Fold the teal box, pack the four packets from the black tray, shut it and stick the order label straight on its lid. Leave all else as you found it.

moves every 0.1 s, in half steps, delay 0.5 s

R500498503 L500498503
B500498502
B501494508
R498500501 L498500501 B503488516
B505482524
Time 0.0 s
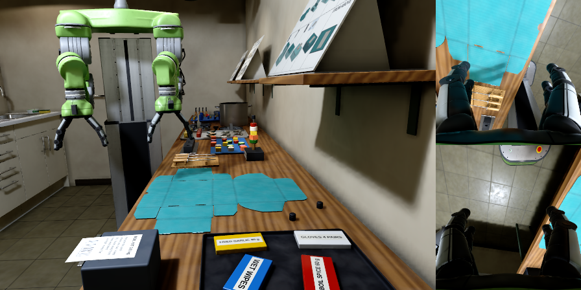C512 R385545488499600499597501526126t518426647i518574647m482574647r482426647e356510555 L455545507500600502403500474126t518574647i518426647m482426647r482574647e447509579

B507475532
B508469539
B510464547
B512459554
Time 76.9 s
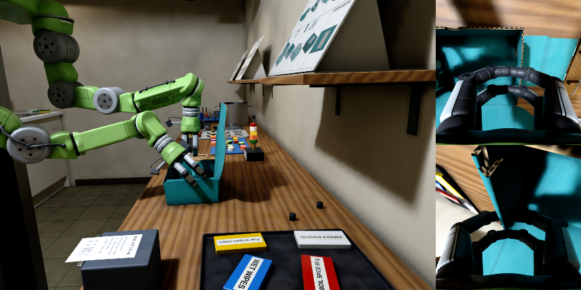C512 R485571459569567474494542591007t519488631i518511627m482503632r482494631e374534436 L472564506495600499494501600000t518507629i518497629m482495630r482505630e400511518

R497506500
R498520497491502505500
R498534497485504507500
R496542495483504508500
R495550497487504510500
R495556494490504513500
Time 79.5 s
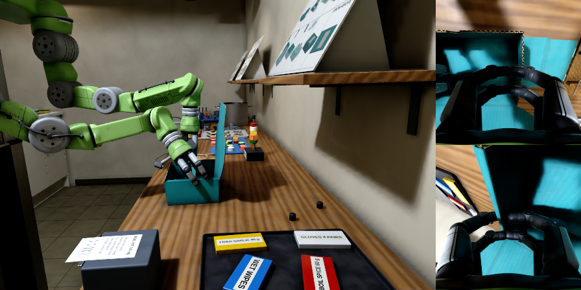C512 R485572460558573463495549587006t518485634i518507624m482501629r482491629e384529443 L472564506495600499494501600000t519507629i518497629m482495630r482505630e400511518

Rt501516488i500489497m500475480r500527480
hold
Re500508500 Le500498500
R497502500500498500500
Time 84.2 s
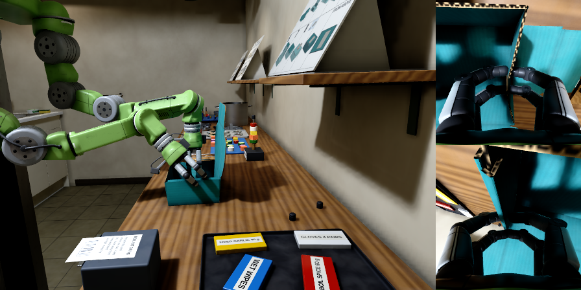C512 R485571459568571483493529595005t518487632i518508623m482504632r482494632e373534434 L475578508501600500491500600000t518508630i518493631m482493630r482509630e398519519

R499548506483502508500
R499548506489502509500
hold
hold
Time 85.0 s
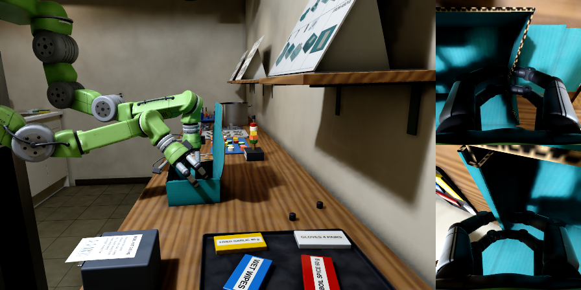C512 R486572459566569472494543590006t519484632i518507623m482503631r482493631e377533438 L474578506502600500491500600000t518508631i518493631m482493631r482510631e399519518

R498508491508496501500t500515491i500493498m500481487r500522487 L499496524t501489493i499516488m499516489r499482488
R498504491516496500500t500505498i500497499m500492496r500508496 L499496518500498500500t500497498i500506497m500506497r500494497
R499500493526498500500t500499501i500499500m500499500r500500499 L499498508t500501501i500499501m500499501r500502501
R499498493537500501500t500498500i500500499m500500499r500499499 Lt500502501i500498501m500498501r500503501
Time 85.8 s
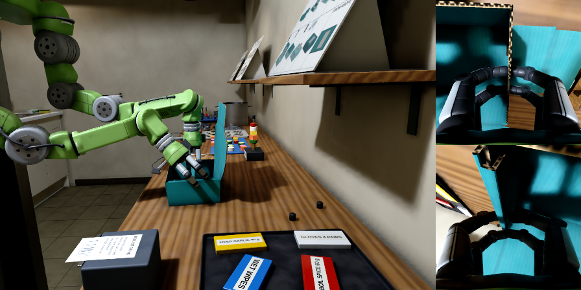C512 R485571459567572483489532594007t519485632i518508624m482505632r482494631e374534435 L474578511501600499489501599000t518508631i518494630m482493630r482508630e397519520

R502528496500502548500t500508499i500504507m500497499r500501502 L490446513497512502500t500503500i500496500m500497500r500502500
R499526496496500534500t500510498i500502506r500500504 L481458518495524504500t500505500i500493500m500494500r500506500
Ri500500505m500499500r500498507 L473470524491534505500t500501500i500498500m500497500r500503500
R496524498498500507500t500501499i500497502m500498499r500498507 L474486528491534505500t500507500i500492500m500492500r500508500
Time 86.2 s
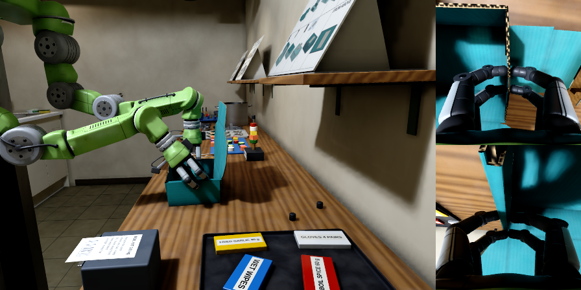C512 R486571458559581503489504599012t519481632i518510624m482507632r482492629e376532432 L474572512502600500489501599003t518510631i518492631m482491631r482511631e397517520

R495524497i500496501r500498507 L480498529494530505500t500501500i500498500m500498500r500502500
R493524488i500499500m500498499r500498507 L484506525495526504500t500506500i500494500m500494500r500506500
R490524475498502504500i500500499 L489508524497522502500t500501500i500499500m500498500r500502500
R487524464498504504500r500498507 L492512522498518501500t500507501i500493500m500493500r500507500
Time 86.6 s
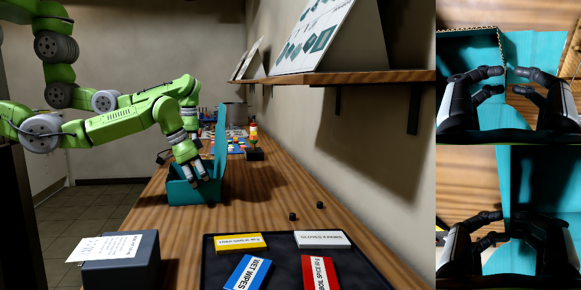C512 R486572457542591504489501599009t519488632i518513630m482509632r482495624e386527434 L471563515500600497501503600015t518516631i518485631m482486631r482516631e396514521

R483524460498506504500m500498499r500498507 L493514521500516503500t500501500i500498500m500498500r500501500
R480524459r500499506 L493518521501514502500t500506500i500494500m500494500r500506500
R480524459498504504500t500503498i500495497m500494496r500497504 L493520521500512500500t500501500i500499500m500499500r500501500
R482522461498504504500t500509495i500484491m500485490r500505499 L495520522500512500500t500506500i500494500m500494500r500505500
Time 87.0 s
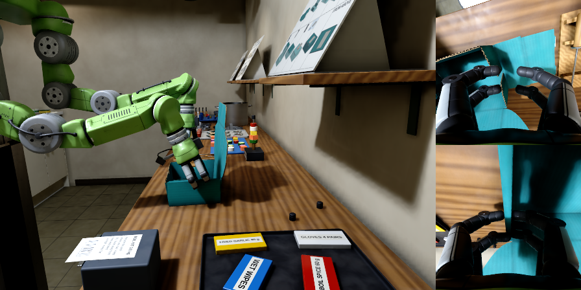C512 R486572456541591504489501599008t519488631i518512632m482510632r482497624e387527434 L467563520497600492522509597026t518521631i518479631m482480631r482521631e394514525

R484520461498504504500t500514492i500476485m500477484r500512494 L496522521500512500500t500501500i500499500m500498500r500502500
R488520459497504502500t500513491i500474483m500475481r500515492 L498522520502512499500t500504500i500496500m500495500r500506500
R489520458497504502500m500476483r500513495 L497524518502512499500t500501500i500499500m500499500r500504500
R488526469r500512495 L497522518500512500500t500503500i500496500m500497500r500506501
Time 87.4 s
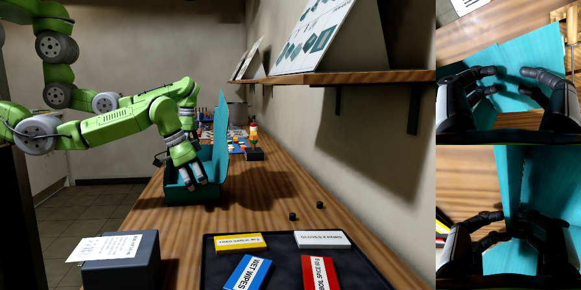C512 R485572450541591503493500600012t519488631i518516632m482512633r482497626e385527432 L466566525495600492533509594035t518526631i518475631m482475631r482526631e393516526

R491532482t499512493i500476484 L498520520500510500500r500505501
R491534489t499512493 L500512513500506500500
L500506503r500503500
Ri500476485r500507500 Lr500499500
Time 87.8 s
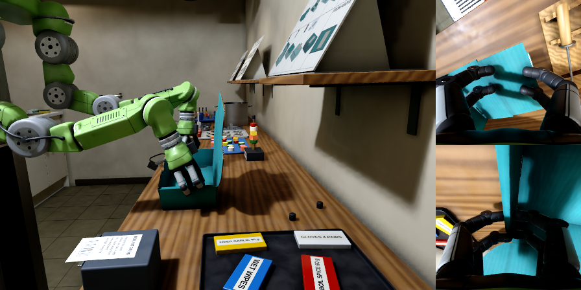C512 R483572443541591502496500600006t519491629i518514631m482511631r482499623e382528430 L465571530494600492541509591042t518529631i518471631m482471631r482529630e393519528

Ri500477486r500501505 Lr500498500
Lr500497500
Lm500499500
L502500496
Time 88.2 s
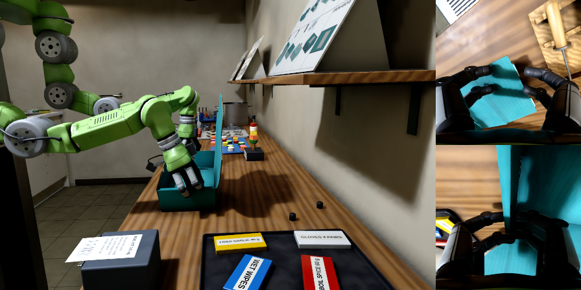C512 R483573441541591502496499600006t518491628i518513629m482509631r482508617e381528429 L464574534494599492547510588047t518531631i518468631m482469631r482534631e393521529

L503502495
hold
hold
hold
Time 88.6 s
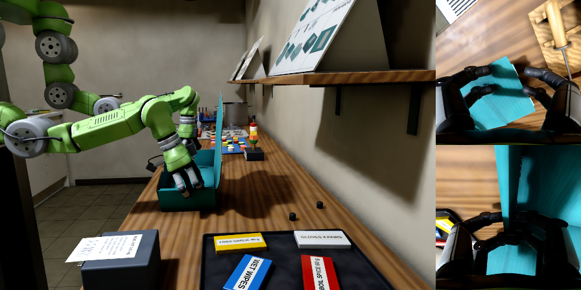C512 R483573441541591502496500600006t518490628i518513629m482509630r482511616e382528429 L464574534494599492547510588047t518532631i518468631m482469631r482533631e393521529

R495524497
R498516501
R501510504498500501500
R504506505
R504504502500500497500
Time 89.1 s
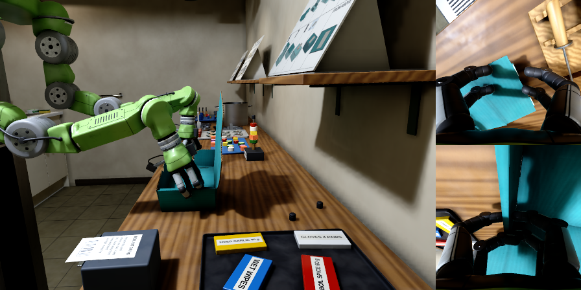C512 R483573441541591502496500600006t518490628i518513629m482508630r482511616e382528429 L465575533494599492547510588047t518532631i518468631m482469630r482532631e393521529

R502506499
hold
hold
R499498498500500500500
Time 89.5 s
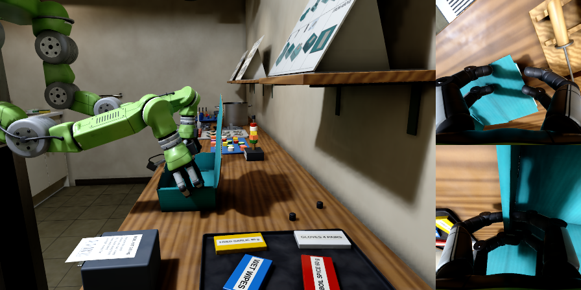C512 R483572442540592502496500600006t518490629i518512630m482508631r482511617e382528429 L465575533494600492547510588047t518532631i518468631m482468631r482532631e393521529

hold
R499500498
Rt500514492i500478483
hold
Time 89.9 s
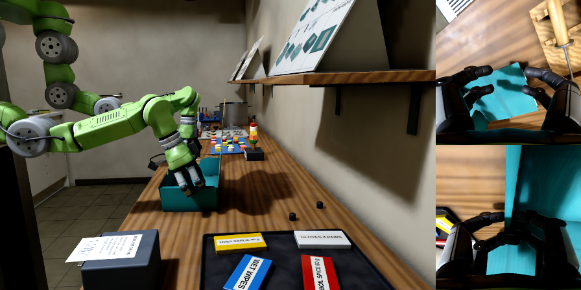C512 R484572443541591502495500600005t518490629i518512631m482507631r482511617e382528429 L465575533494600492547510588047t518532631i518468631m482468631r482532631e393521529

R497498500
hold
hold
hold
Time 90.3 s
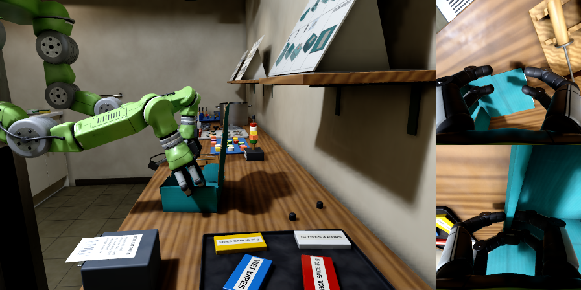C512 R484572443541591502495500600005t518490629i518511631m482507631r482511617e382528429 L465575533493600493547510588047t518532631i518468631m482468631r482532631e393521529

Rt500511494i500482487m500483487r500499504
R499502498t500504498i500492496m500493496r500500502
R499504498500502500500t500499500i500501500m500501500r500499500
R499506498
Rt500498500i500502500m500502499r500498501
Rt500497500i500502500m500502500r500497502
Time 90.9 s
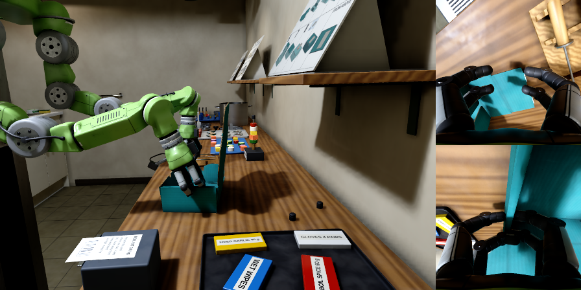C512 R484572443541591502495500600005t518490629i518511631m482507631r482511617e382528429 L465575533494600493547510588047t518532631i518468631m482468631r482532631e393521529

Rt500496501i500504500m500503500r500495502
Rt500498500
Rt500501500i500502500m500503499r500494504
Rt500501501i500499500m500503499r500486509
R497498500i500498499r500484510
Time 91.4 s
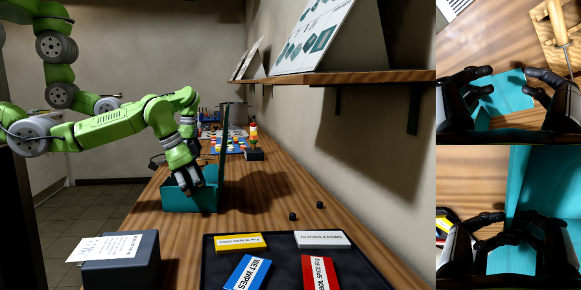C512 R484573443541591502496500600009t518488629i518513631m482509632r482510616e382528429 L465575533494600492547510588047t518532631i518468631m482468631r482532631e393521529

Rr500484510
Rt500499500m500501499r500485509
Rt500494500i500505500m500506500r500477510
Rt500494500m500506500r500474510
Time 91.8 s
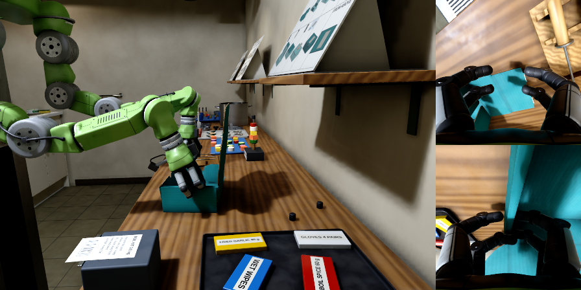C512 R484573442541591502496500600014t518486629i518516631m482512632r482505618e382528429 L465575533494600493547510588047t518532631i518468631m482468631r482532631e393521529

Rt500496499r500474510
Rr500476509
R499510498t500495500i500498499m500498499r500486507
Rt500500499i500488494m500488494r500507500
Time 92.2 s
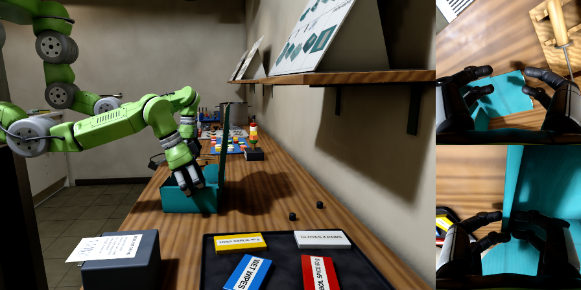C512 R484572443541591502496500600014t518484631i518515631m482514631r482495623e382528429 L465575533494600492547510588047t518532631i518468631m482468631r482532631e393521529

Rt500508497i500480489m500480489r500522491
Rt500513495i500481488m500481488r500527486 L499498498
Rt500505499i500511505m500511505r500494503
Rt500505499i500517508r500485508
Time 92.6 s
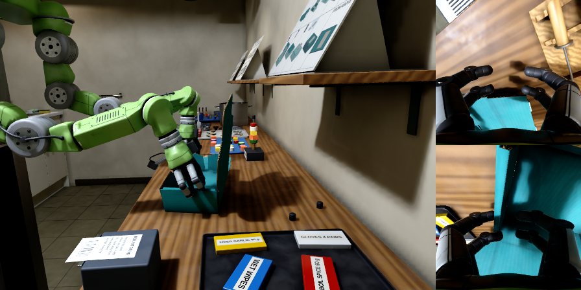C512 R484571443542591501496500600029t518474633i518520631m482520631r482481627e382528429 L465575533494600492547510588047t518532631i518468631m482468631r482532631e393521529

Ri500519508r500482508
Rt500504499i500507503r500484507
Ri500500499r500487506
Ri500497499r500490504
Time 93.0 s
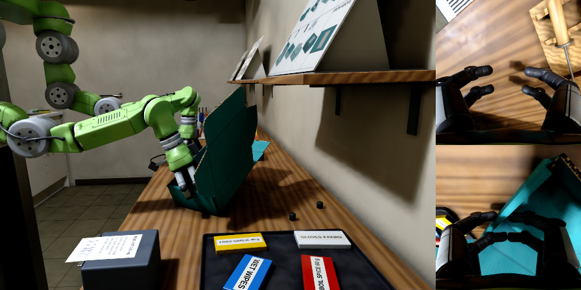C512 R484572442541591501496500600013t518477631i518506624m482505623r482493623e382528429 L465575533493600493547510588047t518532631i518468631m482468631r482532631e393521529

Rt500502498
Rr500496501
R501498502i500498499r500498501
R504496505i500497499r500499501
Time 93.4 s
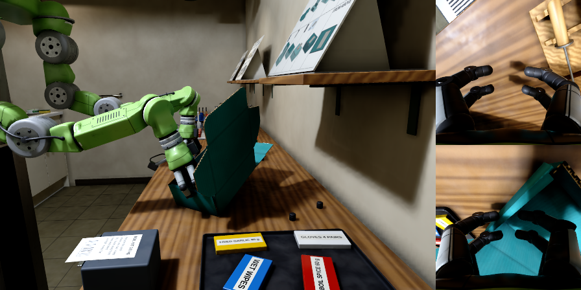C512 R483572443541591501496500600027t518479632i518523632m482519630r482481630e382528429 L465575533494600492547510588047t518532631i518468631m482468631r482532631e393521529

R508496507r500500501
R510494510r500501500
R511494514
R512494516t501501499r500501500
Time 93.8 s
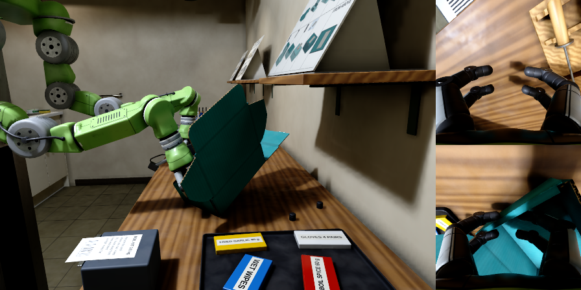C512 R484572443541591501496500600025t518480631i518522631m482520631r482475632e382528429 L465575533493600492547510588047t518532631i518468631m482468631r482532631e393521529

R514496517i500498499r500501500
R512498516r500501500
R510498513
R507500509t499500500
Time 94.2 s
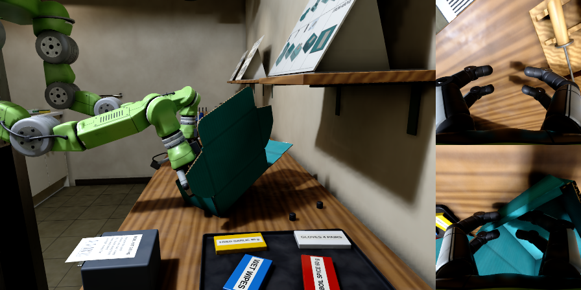C512 R485572444541591501496500600023t518481630i518520631m482520631r482477632e384527430 L465575533494600493547510588047t518532631i518468631m482468631r482532631e393521529

R506502508r500500499
R505500506t499499501i500499499m500501500r500499500
R502488503r500499500
R500472500t500499501i500500499m500501500r500498501
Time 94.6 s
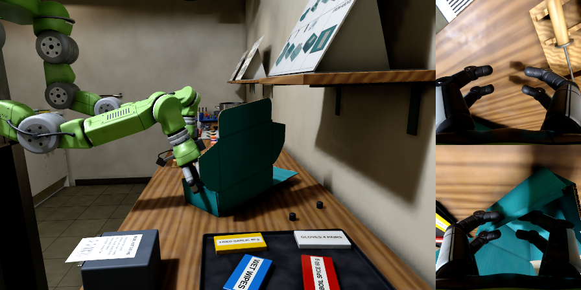C512 R489571448541591501496500600022t519481630i518520631m482520631r482479631e388526431 L465575533494600493547510588047t518532631i518468631m482468631r482532631e393521529

R499462498t500499500i500501499m500501500r500499500
R499462498t500499500i500501500
R499472498i500502501
Ri500501501
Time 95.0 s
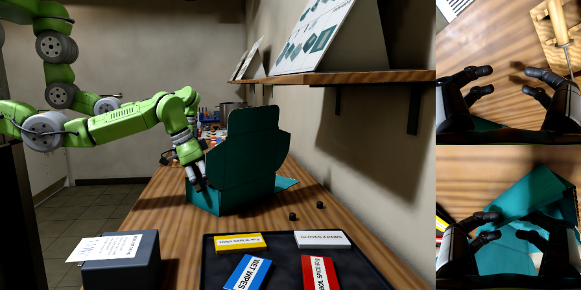C512 R490571449540591501496500600023t518480630i518520631m482520631r482480630e390525432 L465575533494600493547510588047t518532631i518468631m482468631r482532631e393521529

hold
hold
hold
R497498500
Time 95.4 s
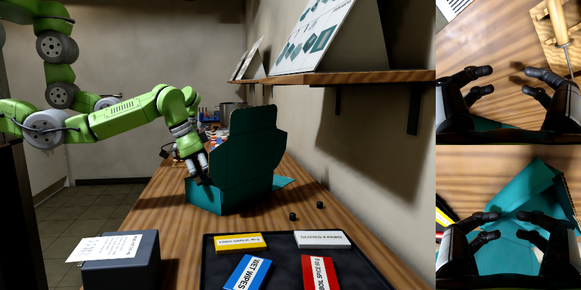C512 R490565449541591502496500600025t518479630i518520630m482521631r482479631e390523432 L465575533493600492547510588047t518532631i518468631m482468631r482532631e393521529

R496496498
R493496495
hold
hold
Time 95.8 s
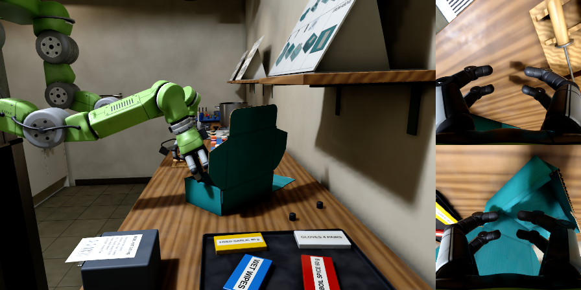C512 R491563449541591502496500600026t518479631i518521631m482521631r482479631e390523432 L465575533493600493547510588047t518532631i518468631m482468631r482532631e393521529

hold
R494498499500524500500
R492498499500546503500i500501500m500501500
R490498500500558503500
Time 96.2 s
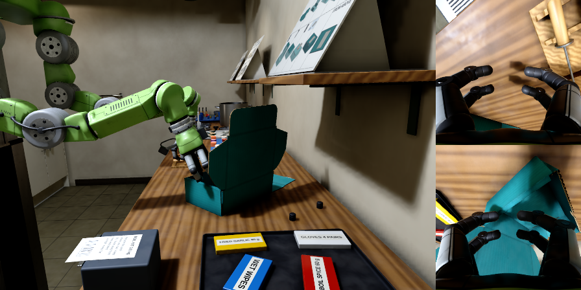C512 R490563449541591502496500600026t518479631i518521631m482521631r482479631e390523432 L465575533494600493547510588047t518532631i518468631m482468631r482532631e393521529

R492498499500560503500t500499500r500499500
R492498499500558500500
R493500498500556500500
R493504498500554503500
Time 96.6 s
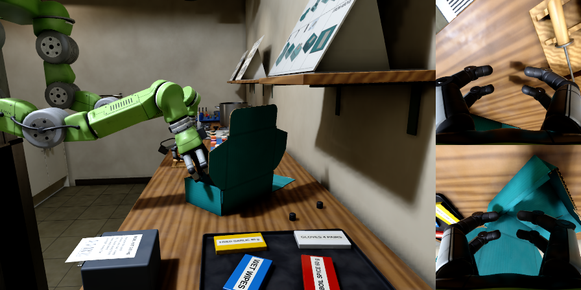C512 R490563449540591497507500600026t518479631i518521631m482521631r482479631e390523432 L465575533493600493547510588047t518532631i518468631m482468631r482532631e393521529

R493510498500548503500t500501500i500499500m500499500r500501500
R495524497500532500500
R498540497500516500500t500502500i500498500m500498500r500502500
R496552498t500502499i500497498m500496498r500503498
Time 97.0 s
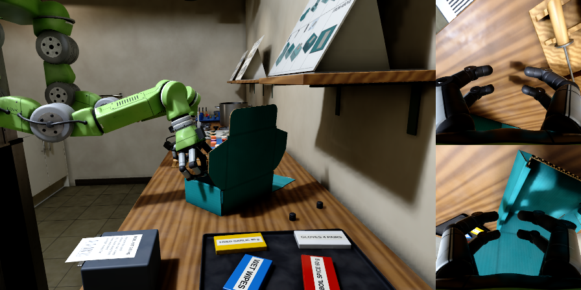C512 R489563448535592482547500588028t518478631i518522631m482522631r482478631e392520436 L465575533494600493547510588047t518532631i518468631m482468631r482532631e393521529

R498550501t500501500i500498500m500498500r500502500
R497534500t500504500i500495500m500495500r500505500
Ri500496501r500504501
Rt500504500i500495500m500495500r500505500
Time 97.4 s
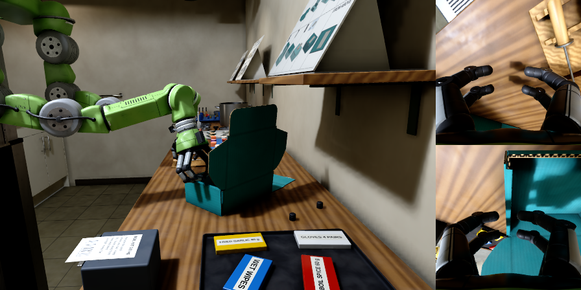C512 R488568446526592472571501571026t518479630i518521631m482521631r482479631e396518439 L465575533494600492547510588047t518532631i518468631m482468631r482532631e393521529

Rt500503500i500495500m500495500r500505500
Rt500503500i500495500m500495500r500505500
Rt500503500i500495500m500495500r500505500
Rt500504500i500495500m500495500r500505500
